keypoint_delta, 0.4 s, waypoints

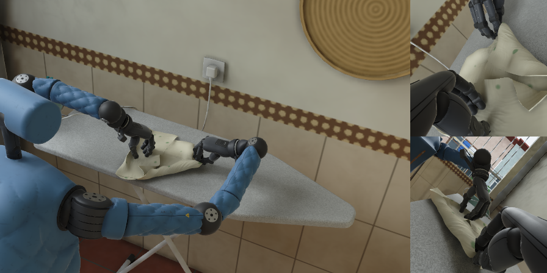R 52 1021 1345, -44 87 24, -79 -50 35, 0, tips 11 40 123, 23 46 123, 6 53 126, -13 49 121. L -146 1033 1387, -4 100 7, -86 1 -51, 20, tips 17 -29 124, 25 -64 124, 6 -66 124, -14 -66 121. Camera 1930, 4 56 83, 100 -7 0

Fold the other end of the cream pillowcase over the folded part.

R499501500511507495488492506t508492501i502518501m500508498r499512500 L500504500494500497502501502t499502500i500501500m500500500r500500500
